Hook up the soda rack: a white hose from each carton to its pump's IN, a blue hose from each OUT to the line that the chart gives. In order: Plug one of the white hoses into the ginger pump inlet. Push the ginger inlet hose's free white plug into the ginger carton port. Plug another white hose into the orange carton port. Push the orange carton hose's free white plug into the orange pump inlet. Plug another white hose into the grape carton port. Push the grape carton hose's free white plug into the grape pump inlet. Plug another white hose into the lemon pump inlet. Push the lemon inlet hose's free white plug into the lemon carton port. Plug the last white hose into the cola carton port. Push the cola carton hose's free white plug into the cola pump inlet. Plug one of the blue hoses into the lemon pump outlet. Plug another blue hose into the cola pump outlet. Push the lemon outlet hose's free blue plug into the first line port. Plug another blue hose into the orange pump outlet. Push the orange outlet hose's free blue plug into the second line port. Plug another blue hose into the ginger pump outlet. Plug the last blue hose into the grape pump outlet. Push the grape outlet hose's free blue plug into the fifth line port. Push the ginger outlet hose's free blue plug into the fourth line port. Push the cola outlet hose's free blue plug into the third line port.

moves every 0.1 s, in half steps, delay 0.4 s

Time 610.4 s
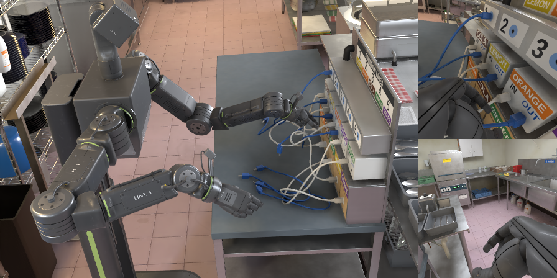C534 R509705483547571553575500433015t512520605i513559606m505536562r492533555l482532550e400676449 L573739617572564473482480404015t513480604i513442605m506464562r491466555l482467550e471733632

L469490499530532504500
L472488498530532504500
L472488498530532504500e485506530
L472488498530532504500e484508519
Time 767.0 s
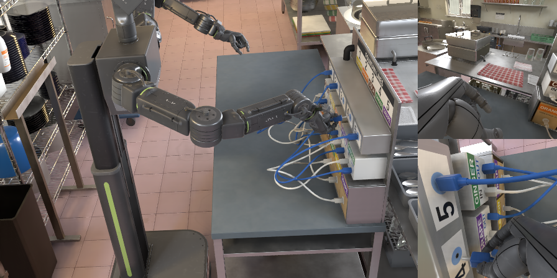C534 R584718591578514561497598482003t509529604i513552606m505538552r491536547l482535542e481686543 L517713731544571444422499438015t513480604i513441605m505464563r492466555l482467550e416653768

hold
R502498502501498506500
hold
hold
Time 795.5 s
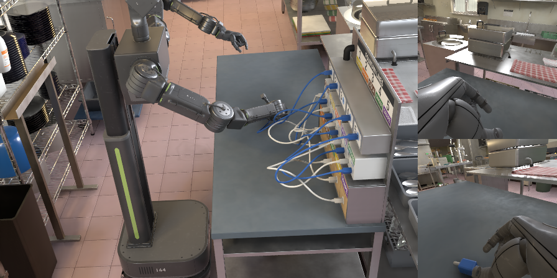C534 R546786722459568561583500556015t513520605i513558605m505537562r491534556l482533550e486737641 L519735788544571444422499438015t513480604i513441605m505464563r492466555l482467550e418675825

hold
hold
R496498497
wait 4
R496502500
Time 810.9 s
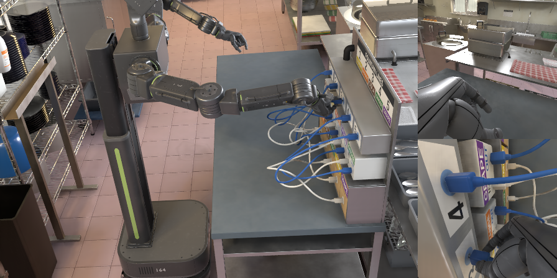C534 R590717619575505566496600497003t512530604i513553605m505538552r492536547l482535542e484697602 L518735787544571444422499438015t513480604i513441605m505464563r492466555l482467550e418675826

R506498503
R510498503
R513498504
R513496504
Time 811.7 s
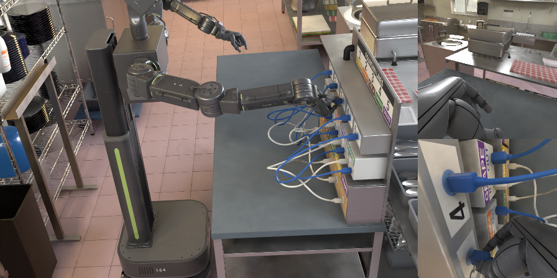C534 R591717619575505566496600497003t512530604i513553605m505538552r492536547l482535542e485697604 L518735787544571445422499438015t513480604i513441605m505464563r492466555l482467550e418675826

hold
R500500504
R494502503
R488502503
R486502502
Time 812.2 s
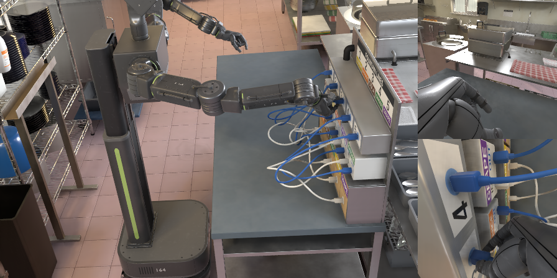C534 R592717619575505566496600497003t512530604i513553605m505538552r492536547l482535542e486697605 L518735787544571444422499438015t513480604i513441605m505464563r492466555l482467550e418675826

R486502502
hold
hold
hold
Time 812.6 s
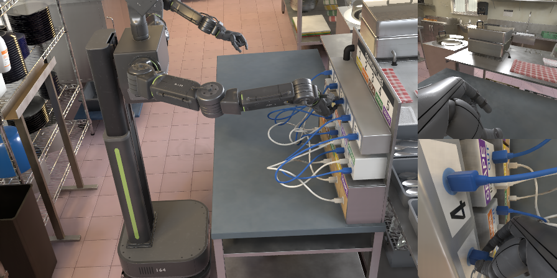C534 R591717619575505566496600497003t514530604i513553605m505538552r492536547l482535542e485697603 L519735788544571444422499438015t513480604i513441605m505464563r492466555l482467550e418675826

hold
R494496501500500500500
hold
hold
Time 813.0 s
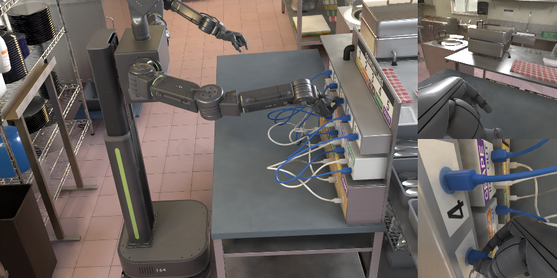C534 R591717619575504566497600497003t515529605i513552605m506538552r492536547l482535542e483698601 L519735788544571445422499438015t513480604i513441605m505464563r492466555l482467550e418675826

Rt502527487
Rt501524490i504477490
R492500499t500510497i501490497
R490502499t500499500i499500500
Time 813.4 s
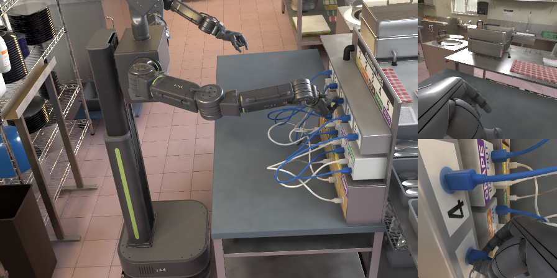C534 R591717619575504566497600497003t515529605i513552605m506538552r492536547l482535542e483698601 L519735787543571444422499438015t513480604i513441605m505464563r492466555l482467550e418675826

R490502499500498502500t500499500i499501500
Rt500499500i500502500
Rt500499500i500502500
Rt500496499i500504499
Rt498493499i500505499m500499504r500499501l500499502
Ri500502500m500499505r500498505l501498503
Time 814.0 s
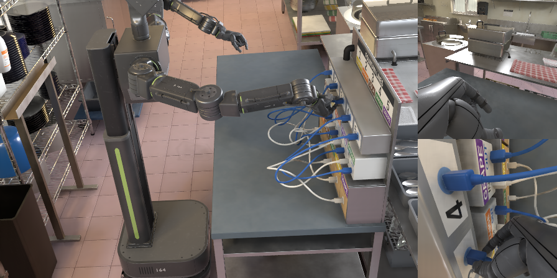C534 R590717619575505566497600497007t516527605i513554606m506538552r492536547l482535542e482698600 L519735787544571444422499438015t513480604i513441605m505464563r492466555l482467550e418675826

Rt498497500m500500505r500499504l500498505
Rm500500505r500499506l500499503
Rm500500505
R496498499t499501500m500499503r500499504l501500501
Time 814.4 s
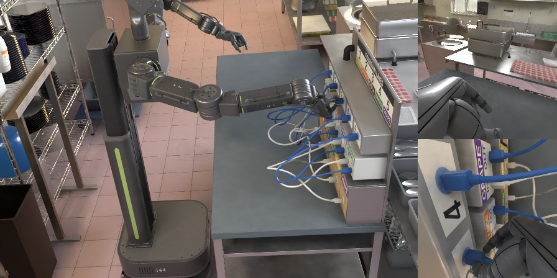C534 R590718620574505567496600497014t515522604i513558605m506537554r492535547l482534543e483698601 L519735788544571444422499438015t513480604i513441605m505464563r492466555l482467550e418675826

R483498492m500500502l501500501
R466498482t499500500i500501500l500500501
R441498479496498499500l500500502
R419498480491496495500t500498500i500502500
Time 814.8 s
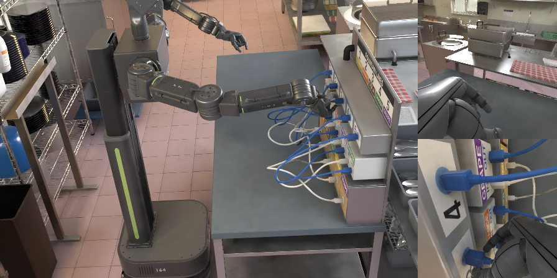C534 R590718620574505567496600497015t513520604i513558605m506537560r492534553l482533547e483698601 L518735787544571444422499438015t513480604i513441605m505464563r492466555l482467550e418675826

R408496487483492492500
R405496498476488489500t500498500l500500501
R414494503472484487500t500498500i500502500
R422492504468480486500i500501500
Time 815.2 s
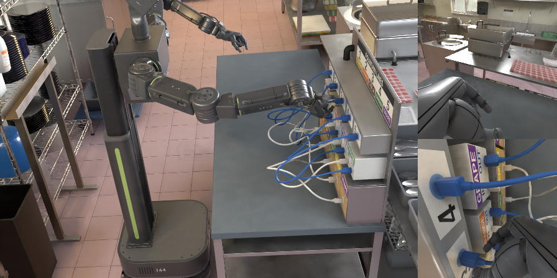C534 R584718617574506566496600496015t513520604i513559605m506537562r492533555l482533549e475699592 L519735788543571444422499438015t513480604i513441605m505464563r492466555l482467550e418675826

R428492503466480486500t500497500i500502500
R430490503464480484500t500498500
R432488502464480484500t500497500i500503500
R436486502464480484500t500499500i500501500
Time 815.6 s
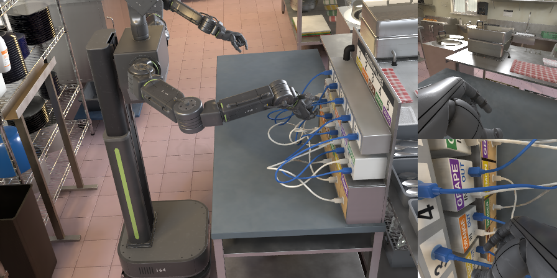C534 R572717616572509569502599485018t512518604i513561606m506537562r492533555l482533550e465699584 L518735787544571444422499438015t513480604i513441605m505464563r492466555l482467550e418675826

R436488502464480484500t500497500i500503500
R436492504464480484500t500499500i500501500
R434494502464480484500t500497500i500503500
R434494500464480484500t500499500i500501500
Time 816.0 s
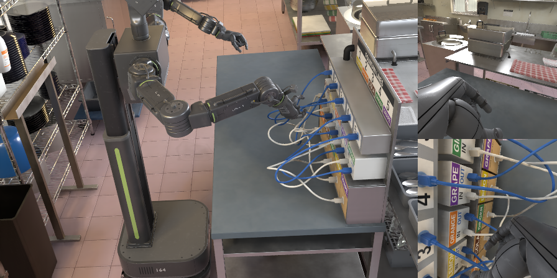C534 R561716617566517573512594467022t512516604i513563606m506537562r492533555l482533550e456698578 L519735787543571444422499438015t513480604i513441605m505464563r492466555l482467550e418675826

R435494498464480484500t500495500i500505500
R437494496464480484500t500499500i500501500
R439498496464480484500t501494500i500506500
R439502494464480486500t501498500i500501500
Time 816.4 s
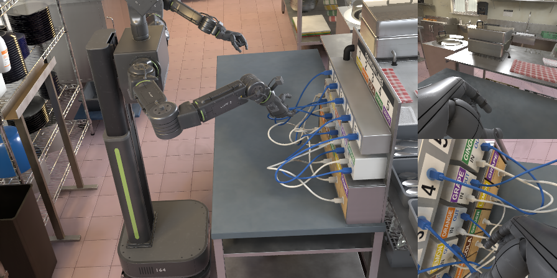C534 R551715617560527576524584451025t512513604i513565606m506537562r492533555l482533550e447697574 L518735787544571444422499438015t513480604i513441605m505464563r492466555l482467550e418675826

R439504494464480486500t500493500i500506500
R439502494464480484500t500498500i500501500
R441500493464480484500t500494500i500506500
R441498493464480484500t500498500i500502500
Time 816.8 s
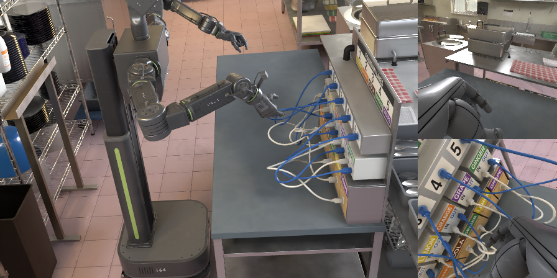C534 R540715617555537575537570439030t512510604i513569606m506537562r492533555l482533550e438696571 L518735787544571444422499438015t513480604i513441605m505464563r492466555l482467550e418675826

R443498493464480484500t500493500i500507500
R443500493464482484500t500498500i500502500
R440502491464482484500t500493500i500507500
R438502492464482484500t500498500i500503500e434498502
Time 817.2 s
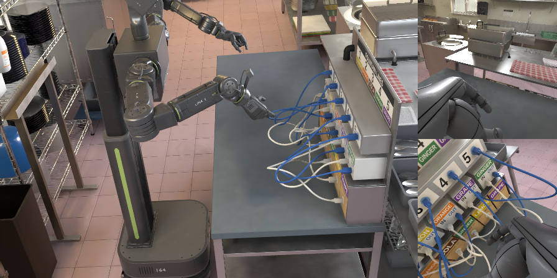C534 R531716616550548572549553431037t513505604i513573606m506537562r492533555l482533550e429695570 L518735787544571444422499438015t513480604i513441605m505464563r492466555l482467550e418675826

R440502491464480484500t500493500i500507499
R442502491464480484500t500497500i500502499
R444500491466482486500t500494499i500505499
R449500492468484488500t500499500i500501500
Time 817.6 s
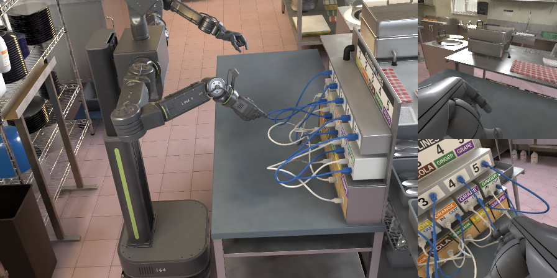C534 R522716614548557566560534428046t513499604i512580606m506537562r492533555l482533550e419693569 L518735787544571444422499438015t513480604i513441605m505464563r492466555l482467550e418675826

R455498494474486489500t500496499i500504499
R465500496481490492500
R476500499489492495500
R488500500494496497500
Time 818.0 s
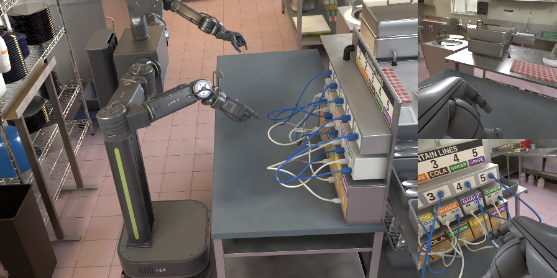C534 R513717612547566559570513430055t512493604i512585605m506537562r492533555l482533550e408693571 L518735787543571444422499438015t513480604i513441605m505464563r492466555l482467550e418675826

hold
R498500500
hold
hold
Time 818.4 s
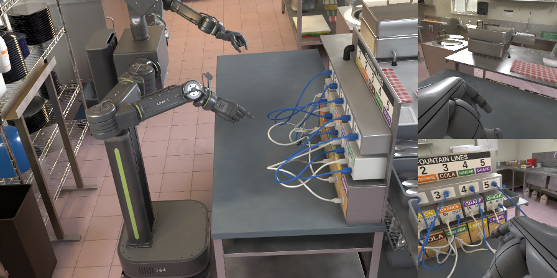C534 R507717612547570553574501433060t512490603i512589604m506537562r492533555l482533550e400692572 L518735787544571444422499438015t513480604i513441605m505464563r492466555l482467550e418675826

hold
hold
hold
R500500500
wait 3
Lt500502500i499499500
Lt500508500i499493500
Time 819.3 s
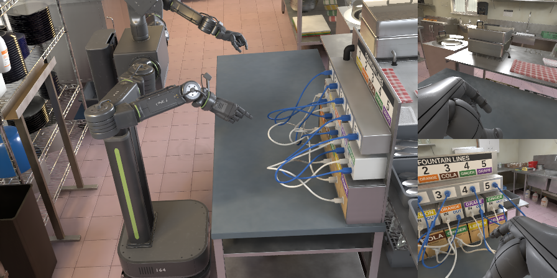C534 R506717612547571553575500434061t512489603i512589604m506537562r492533555l482533550e400692573 L518735787544571444422499438015t513480604i513441605m505464563r492466555l482467550e418675826

Lt500513500i500488500
Lt500516500i500484500
Lt500518500i500483500
Lt500518499i500483499
Lt500513498i500488498
hold
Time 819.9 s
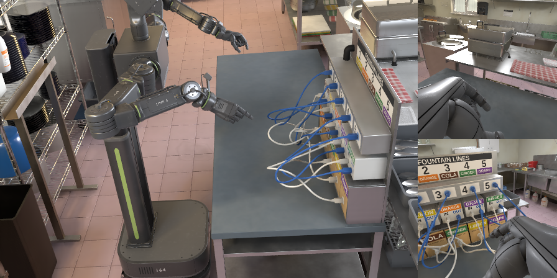C534 R507718612547571553575500434061t512489603i512589604m506537562r492533555l482533550e400692572 L518735787544571444422499438025t512487605i513435606m505464563r492466555l482467550e418675826

hold
Lt500501500
hold
hold
